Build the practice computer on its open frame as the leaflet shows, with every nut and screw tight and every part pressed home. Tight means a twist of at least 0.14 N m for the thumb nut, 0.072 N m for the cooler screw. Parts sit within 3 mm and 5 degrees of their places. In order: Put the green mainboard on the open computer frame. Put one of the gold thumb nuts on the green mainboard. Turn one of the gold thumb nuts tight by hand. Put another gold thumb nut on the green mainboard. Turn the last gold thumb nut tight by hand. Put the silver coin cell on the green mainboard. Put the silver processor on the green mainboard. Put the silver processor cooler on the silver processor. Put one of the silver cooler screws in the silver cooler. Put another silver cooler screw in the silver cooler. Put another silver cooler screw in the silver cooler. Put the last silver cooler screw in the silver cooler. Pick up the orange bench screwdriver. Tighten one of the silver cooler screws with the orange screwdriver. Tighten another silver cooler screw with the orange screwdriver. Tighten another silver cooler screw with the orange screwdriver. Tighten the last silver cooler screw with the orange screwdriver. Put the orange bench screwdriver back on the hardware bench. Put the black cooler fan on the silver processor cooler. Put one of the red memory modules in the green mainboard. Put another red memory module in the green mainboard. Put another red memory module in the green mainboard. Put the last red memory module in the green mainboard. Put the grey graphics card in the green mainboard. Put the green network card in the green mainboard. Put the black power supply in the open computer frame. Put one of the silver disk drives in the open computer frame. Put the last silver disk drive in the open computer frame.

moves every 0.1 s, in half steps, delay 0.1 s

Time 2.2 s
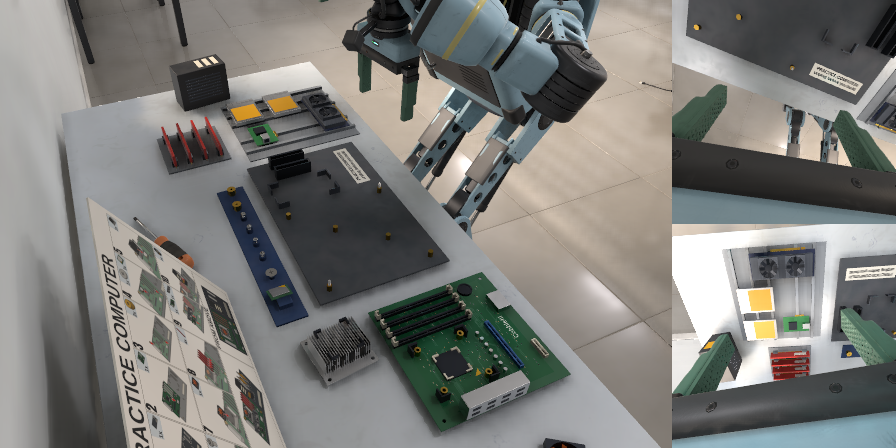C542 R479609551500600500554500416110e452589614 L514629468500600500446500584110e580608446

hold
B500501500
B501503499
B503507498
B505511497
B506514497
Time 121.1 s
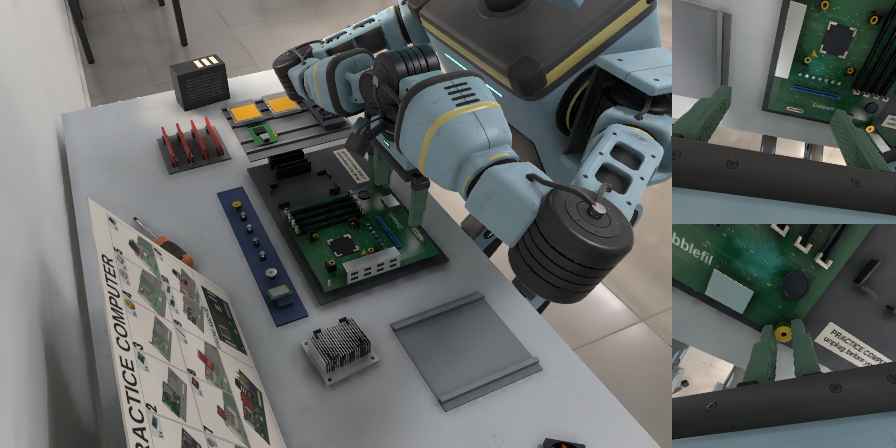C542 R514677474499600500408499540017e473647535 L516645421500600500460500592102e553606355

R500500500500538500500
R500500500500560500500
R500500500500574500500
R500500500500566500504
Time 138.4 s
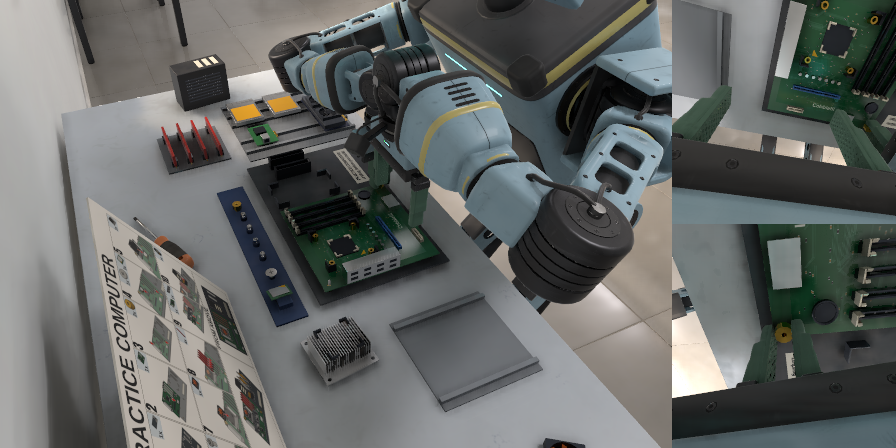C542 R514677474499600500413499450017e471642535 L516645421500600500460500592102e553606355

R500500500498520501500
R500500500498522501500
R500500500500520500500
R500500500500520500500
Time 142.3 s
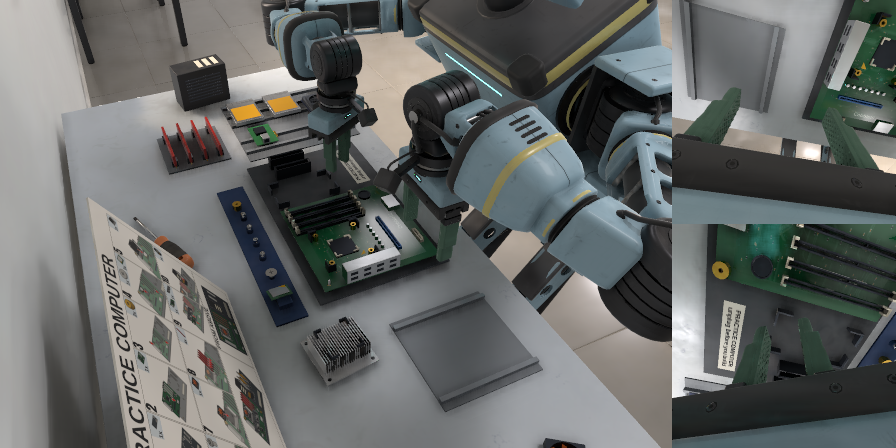C542 R490664473500600500445500416030e466621545 L526645399500600500460500591085e577609344

R458496497500468500500 L513500471500500500495
R460496496500468500500 L513500471
R462498495500468500500 L515500470
R462498495500468500500e499490505 L515500470
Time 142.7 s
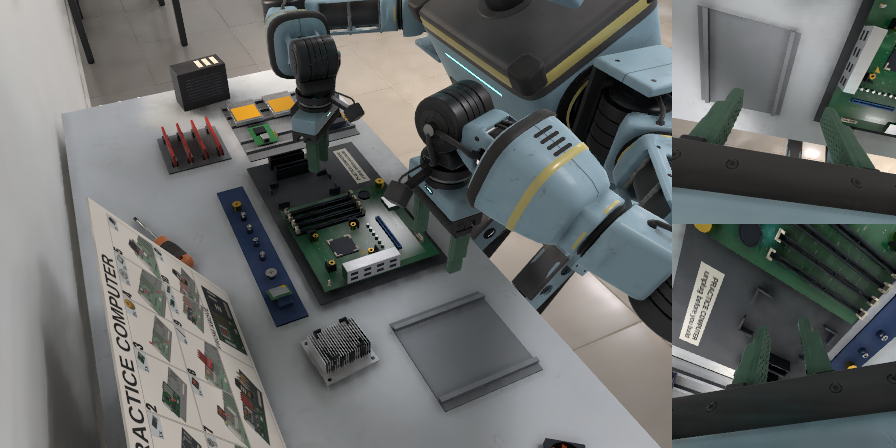C542 R481664472500600500467500405030e466620547 L529645392500600501460500591080e584610342

R460498496500466500500 L515502470500500500495
R461500498501466502500 L513502471
R461500498498468501500 L513500471
R459500494498468501500 L513500471
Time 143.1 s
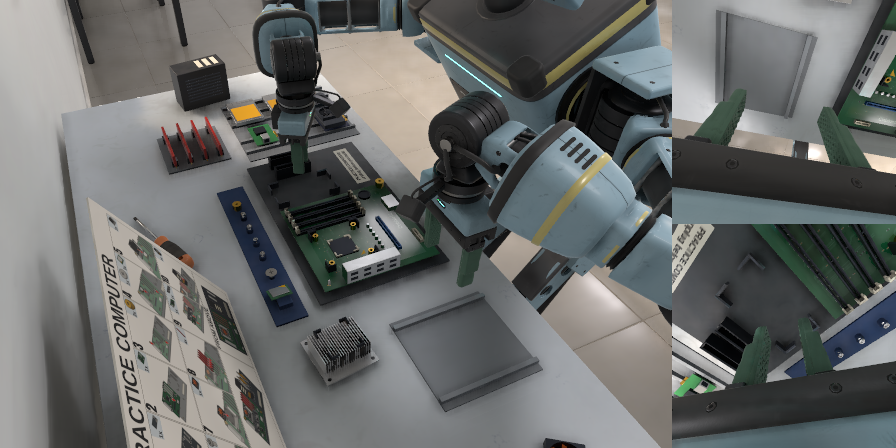C542 R473663471500600500492500400030e466619547 L532646386500600501460499592075e592611341

R456502494500468500500 L515500470500500500495
R457510491500468500500 L515500470
R456516489500468500500 L513500471
R453520488501466502500 L510500470e531494500
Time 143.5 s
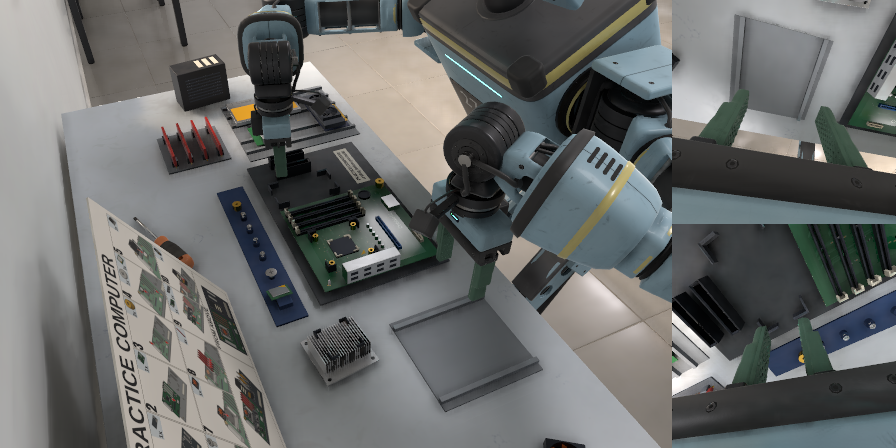C542 R463665469500600500517499401030e466620546 L535645379500600501460499592070e599612341

R452522487501466502500 L512500469500500500495
R455522487500468500500 L514498468
R455522487500468500503 L515500470
R455516487498468501500 L513500471
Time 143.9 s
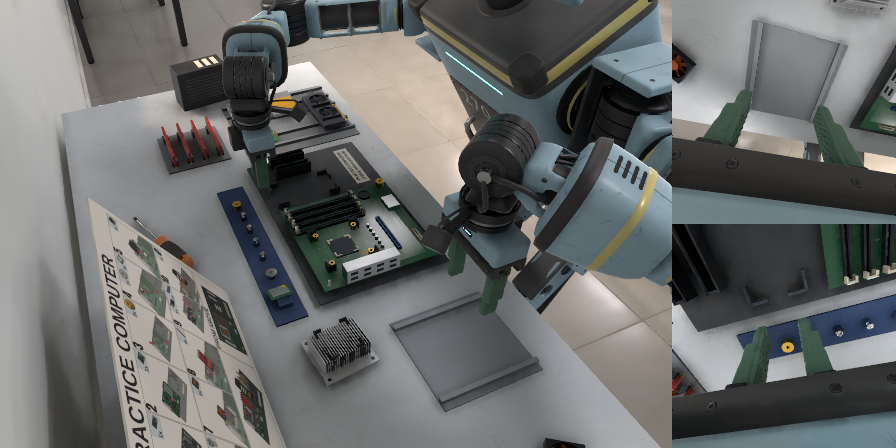C542 R453670467500600500541500409030e466621542 L537645372500600501460499592065e605611341

R458516488498470501500 L511500472498500501496
R464516491500474500496 L512500477
R470514493500478500500 L510500482
R478510495501484502500 L506500487
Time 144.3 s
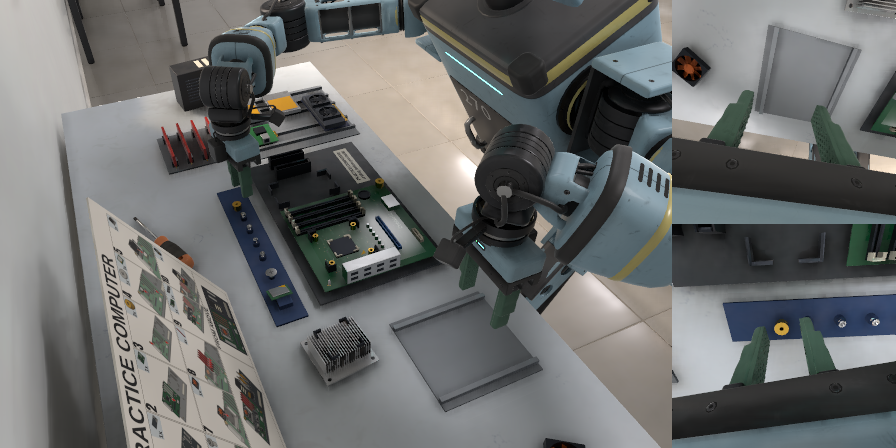C542 R444674465501600500560499420029e466621539 L540645367500600500460500592061e610611341

R485506498501492502500 L504500491
R492502498498496501500 L501500495
hold
R500500500500500500500
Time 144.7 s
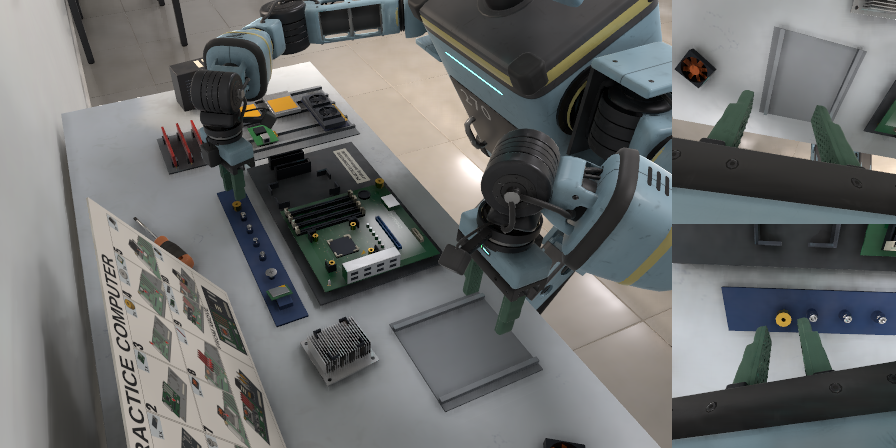C542 R442674464500600499562500422029e466622538 L540645366500600500460500592061e611611342

hold
R502500499500500500503
R500504500
R498512501500500500495
R498522501
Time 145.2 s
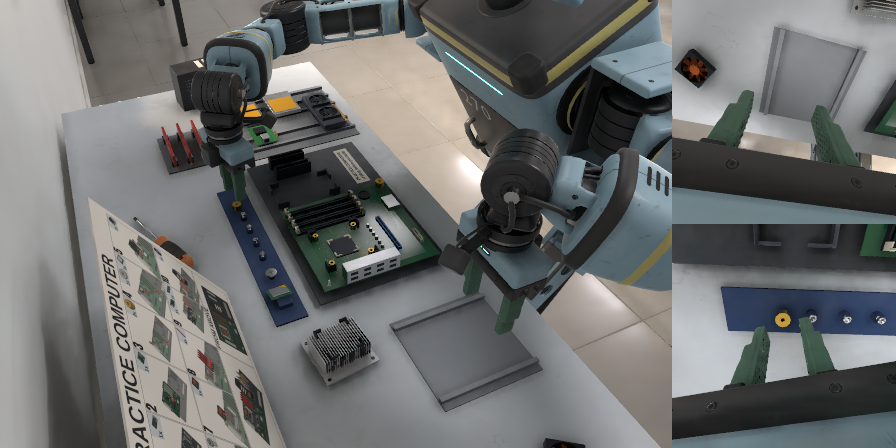C542 R442675464500600500562500422032e467622538 L540645366500600500460500592061e611611342

R497528499
R497530499
R498528501500502500500
R500522500
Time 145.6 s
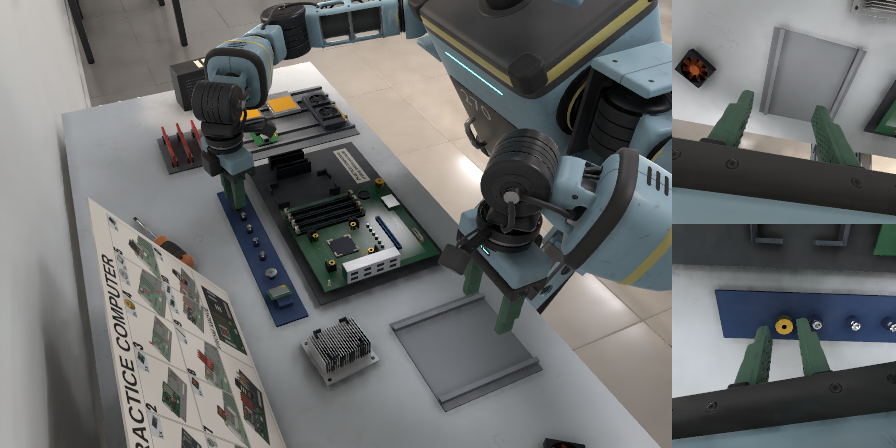C542 R442681464500600500562500422027e467625537 L540645366500600500460500592061e611611342

R500514500
hold
hold
R500500500
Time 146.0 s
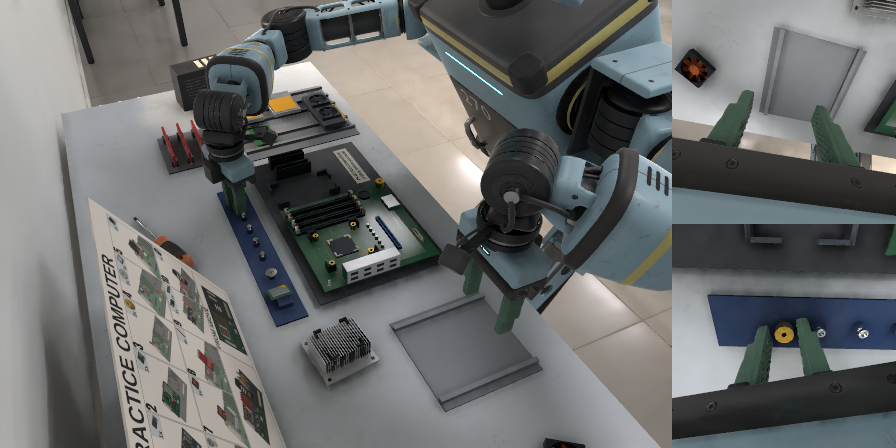C542 R442683464500600500562500421027e467626537 L540645366500600500460500592061e611611342

hold
R500500500500500500482
R502500499
hold
hold
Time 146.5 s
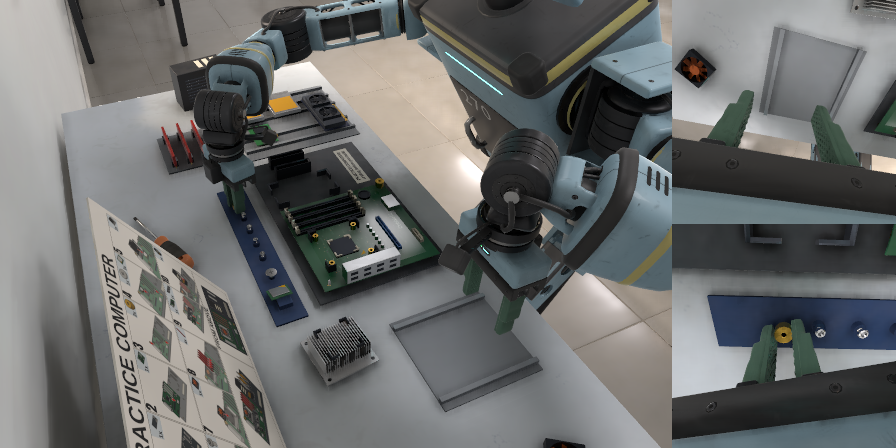C542 R442683464500600500562500421016e467626537 L540645366500600500460500592061e611611342

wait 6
R500492500
R500480500
R500466500
R502454499
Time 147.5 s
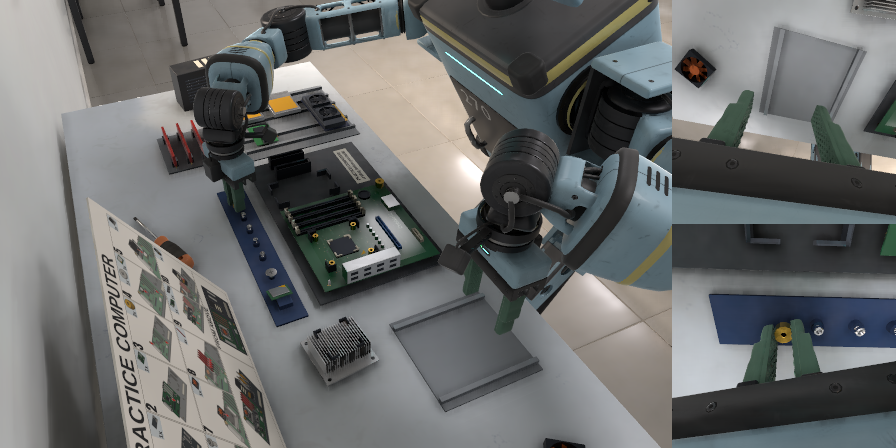C542 R442679464500600500562500421016e467624537 L540645366500600500460500592061e611611342

R506448491500496500500
R514446480500492500500
R528462462502488499500
R542480446502484499500
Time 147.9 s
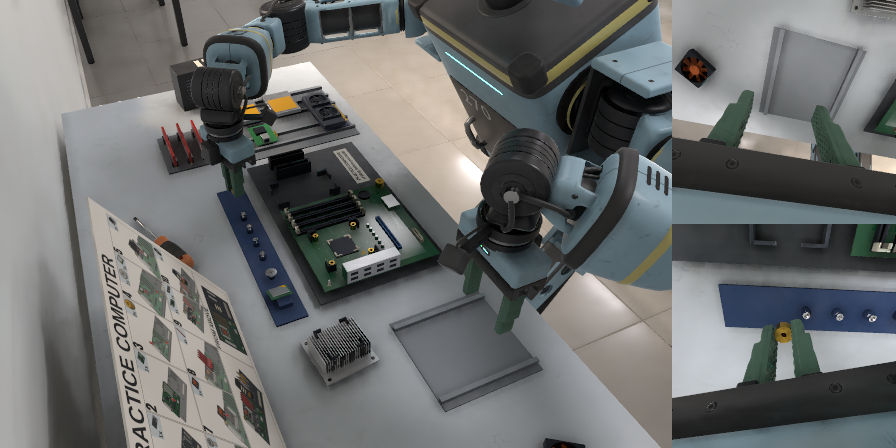C542 R444669461500600500565500424016e466619534 L540645366500600500460500592061e611611342

R552490436500480500500
R555492432498478501500
R556494434500478500500
R554496439500480500500
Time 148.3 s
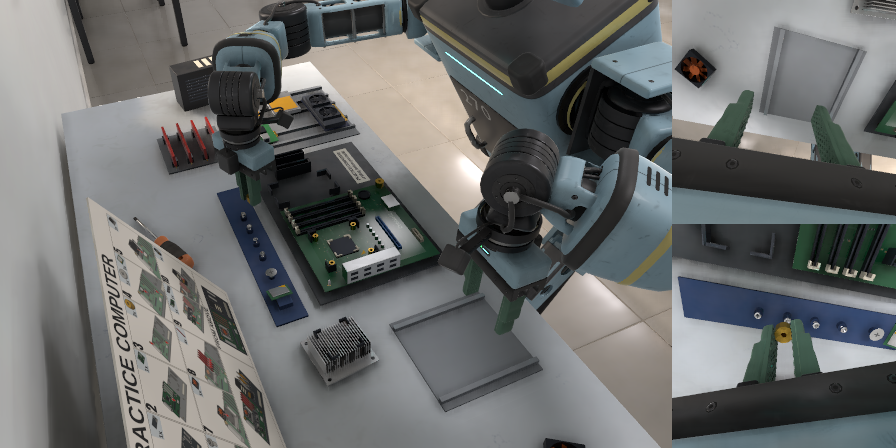C542 R456667447500600500576500435016e468618521 L540645366500600500460500592061e611611342

R553494437498478501500
R552492436498478501500
R552492436500480500500
R555492436500478500500
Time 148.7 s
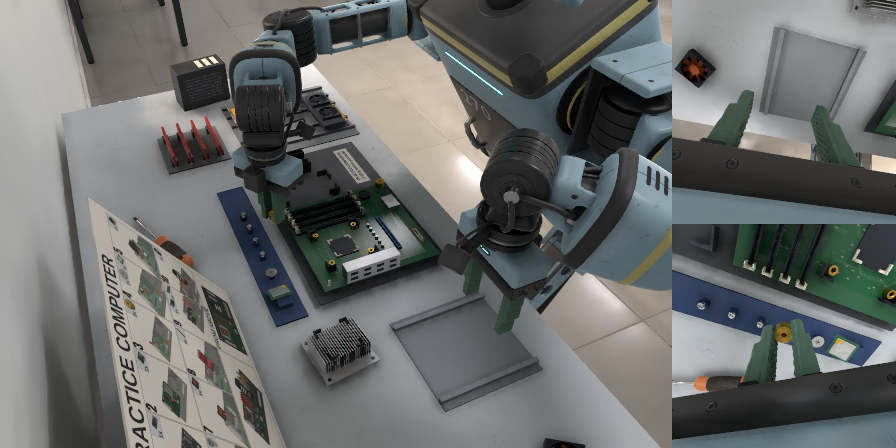C542 R467666433500600500585500448016e473617508 L540645366500600500460500592061e611611342

R554496435500478500500
R552502436500480500500
R553512440498482501500
R551520446498484501500
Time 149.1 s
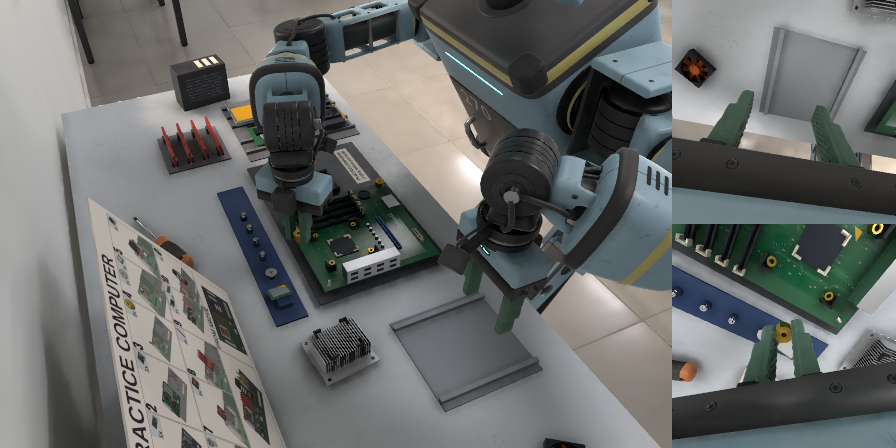C542 R479665419500600500593500462016e480617494 L540645366500600500460500592061e611611342

R543524455499488498500
R533524466499492498500
R524520478500494500500
R515512486498496501500
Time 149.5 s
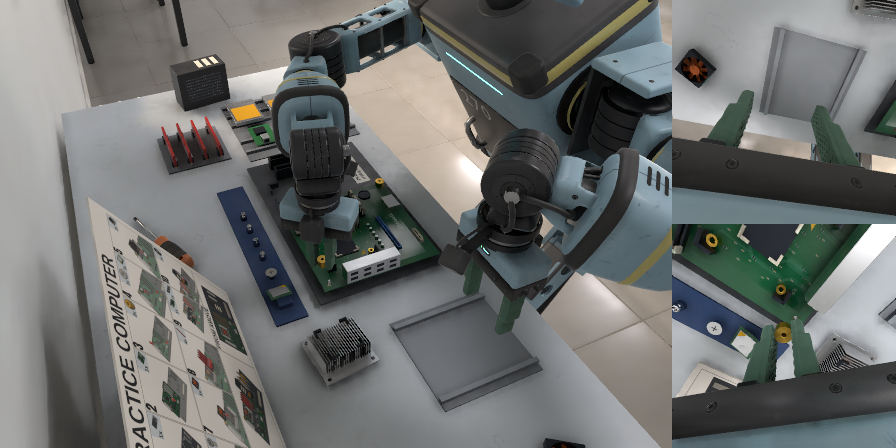C542 R487671409501600500595499470016e486619486 L540645366500600500460500592061e611611342

R508506493498498501500
hold
R500500500
hold
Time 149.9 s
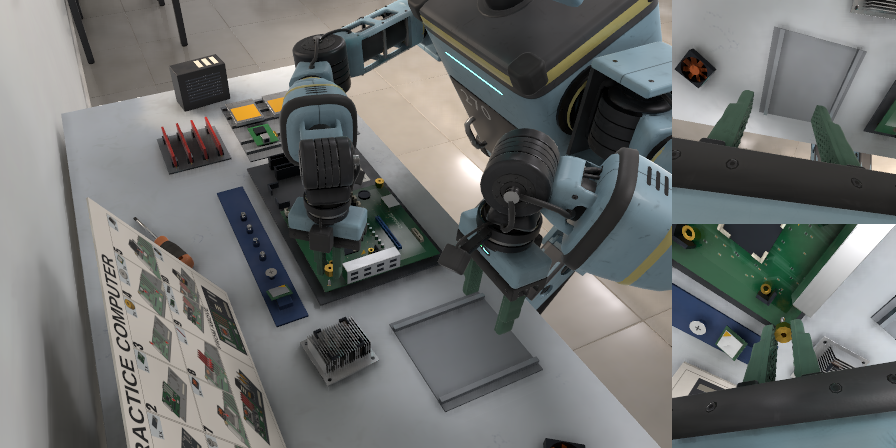C542 R489672408500600499596500471016e487619486 L540645366500600500460500592061e611611342

hold
R498506501502500499500
R498512501
R498514501
R497512499
R497508499
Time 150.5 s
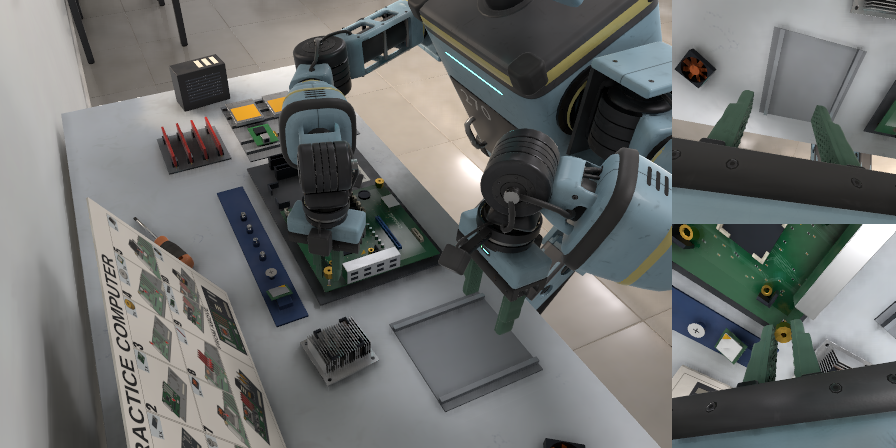C542 R488674408500600500596500472016e487621485 L540645366500600500460500592061e611611342

R500504500
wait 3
R500500500
R500502500
hold
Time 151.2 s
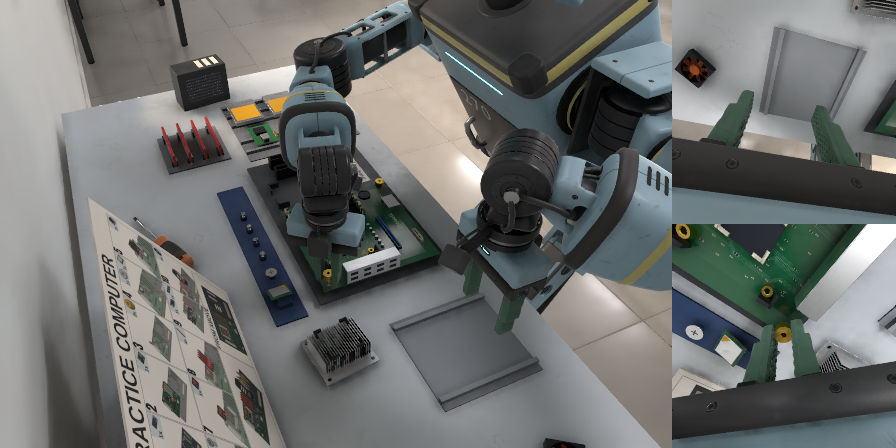C542 R488675408500600500596500471016e487621485 L540645366500600500460500592061e611611342

R502502499
R502502499
R500504500
hold
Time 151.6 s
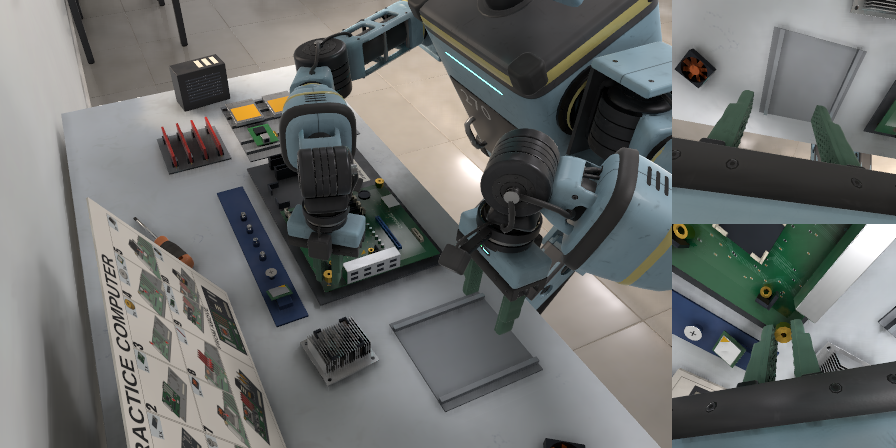C542 R488676408500600500596500471016e487621485 L540645366500600500460500592061e611611342

R498502501
R500502500
R500504500
hold
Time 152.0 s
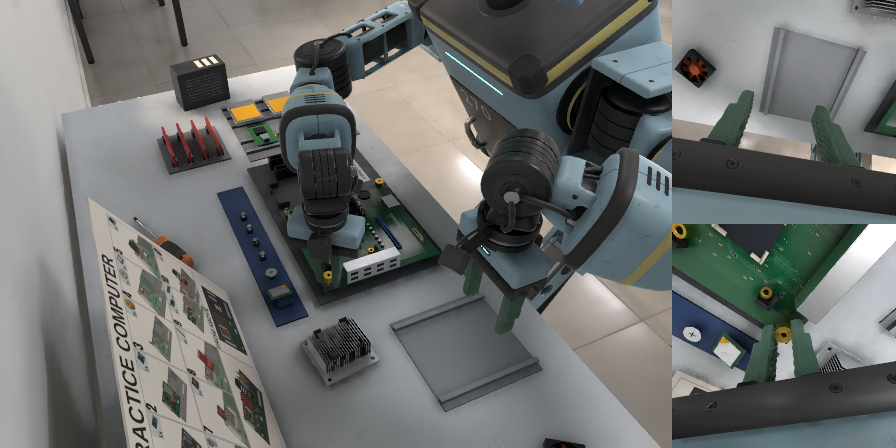C542 R488676408500600500596500471016e487622485 L540645366500600500460500592061e611611342

R500502500
R500502500
R499504498
hold
R498502501
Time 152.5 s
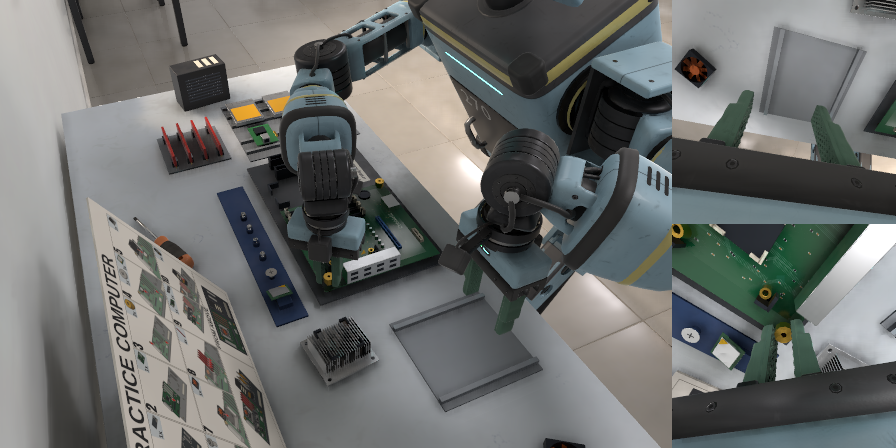C542 R488677408501600500596500472016e487622485 L540645366500600500460500592061e611611342

R498502501
R498504501
R500500500
R498500501
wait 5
R498500501500512500500
R498502501500528500500
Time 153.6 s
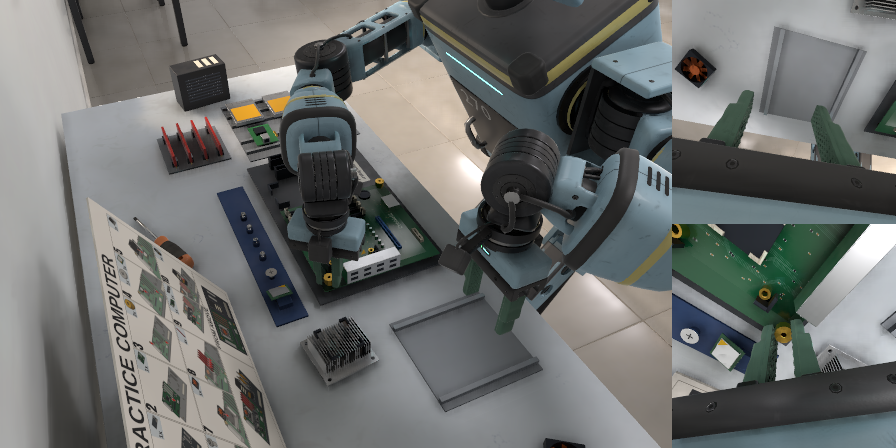C542 R488677408501600500596500470016e487622485 L540645366500600500460500592061e611611342

R498502501500536500500
R498504501500538500500
R498504501500540500500
R498504501500540500500
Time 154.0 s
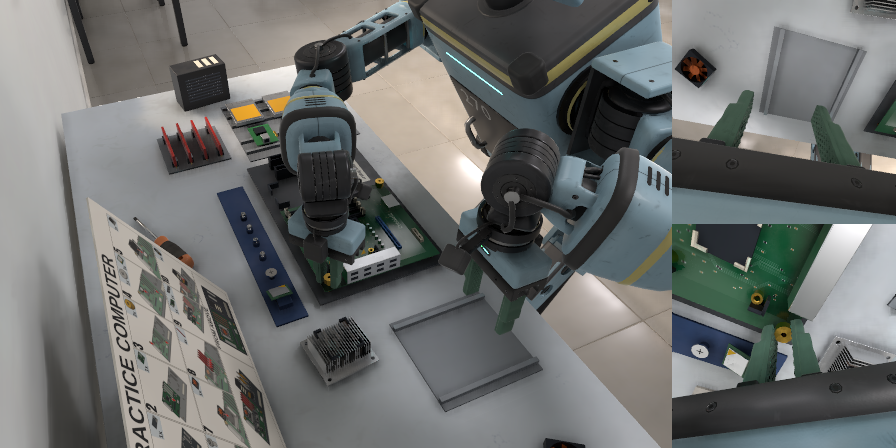C542 R488677408501600500584499446016e487622485 L540645366500600500460500592061e611611342

R498502501500540500500
R498502501500540500500
R498504501500538500500
R498502501500538500500
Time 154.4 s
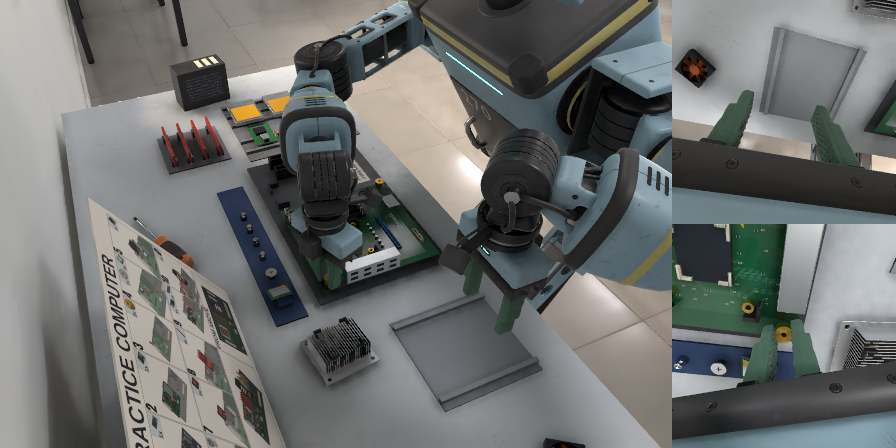C542 R488677408501600500564499423016e487623485 L540645366500600500460500592061e611611342

R498502501500540500500
R498502501500540500500
R498502501500538500500
R498502501500538500500
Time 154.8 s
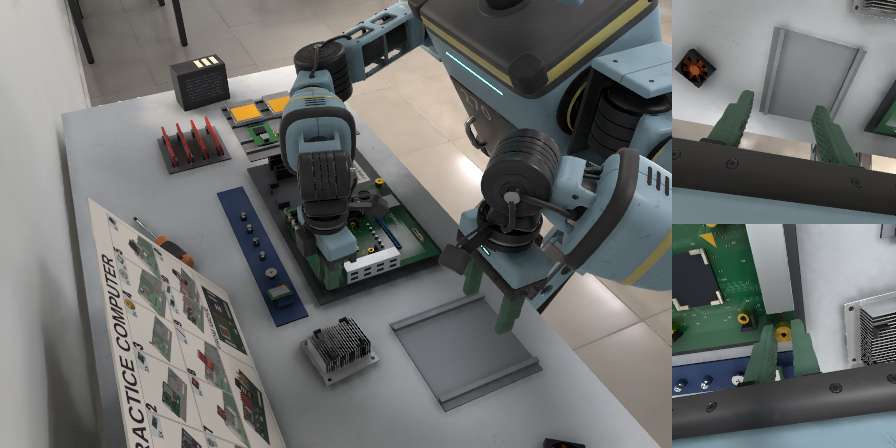C542 R488677408501600500539499408016e487623486 L540645366500600500460500592061e611611342

R497502499500538500500
R497502499500538500500
R497502499500540500500
R497502499500540500500
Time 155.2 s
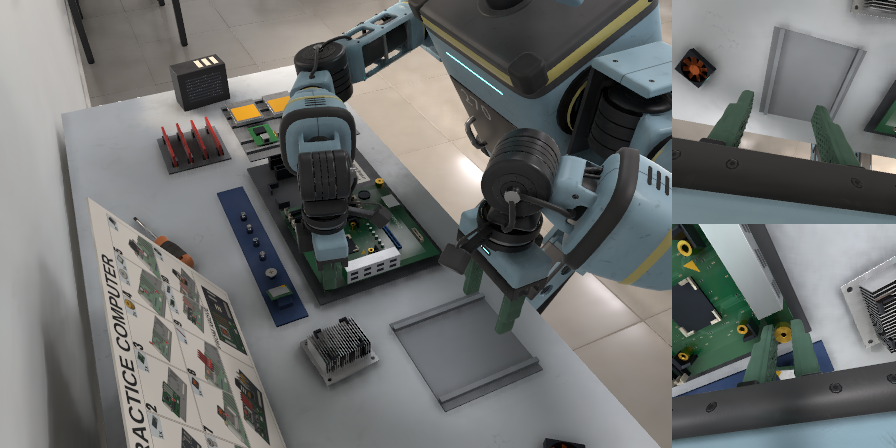C542 R488677408501600500511500401016e487623486 L540645366500600500460500592061e611611342

R497502499500538500500
R497502499500538500500
R497502499500540500500
R499502498500540500500
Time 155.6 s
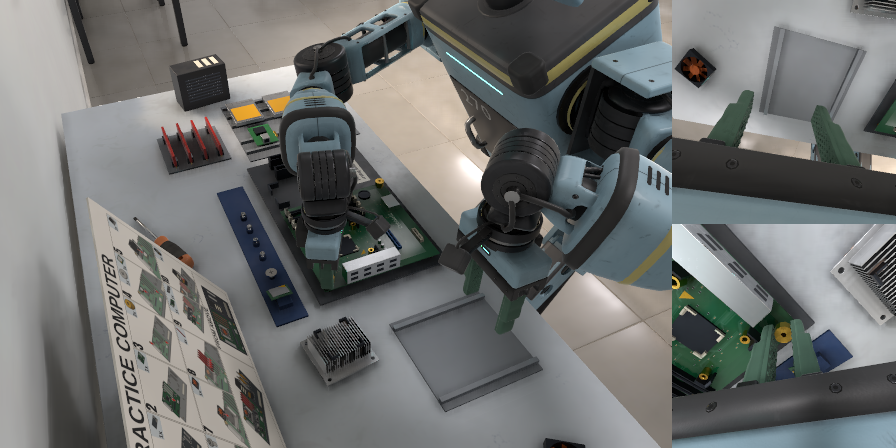C542 R488677408501600500481500402016e487624486 L540645366500600500460500592061e611611342

R499502498500538500500
R499502498500538500500
R499502498500538500500
R499502498500538500500
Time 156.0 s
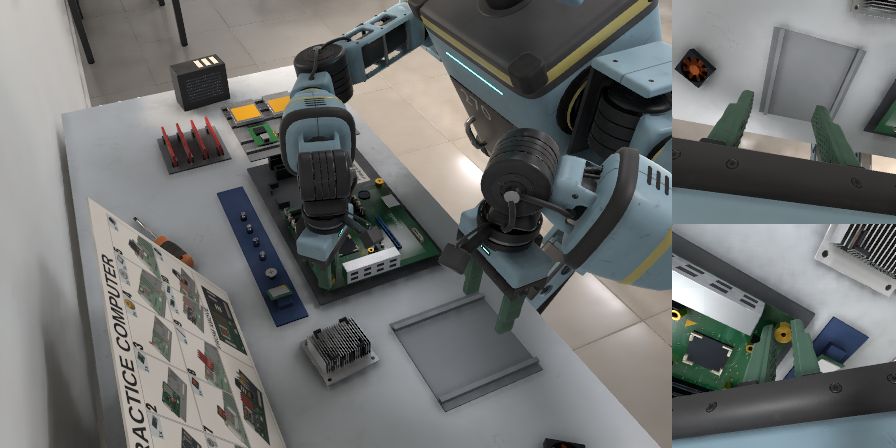C542 R488677409501600500453500411016e487624486 L540645366500600500460500592061e611611342

R499502498500538500500
R499502498500538500500
R499502498500540500500
R499502498500540500500
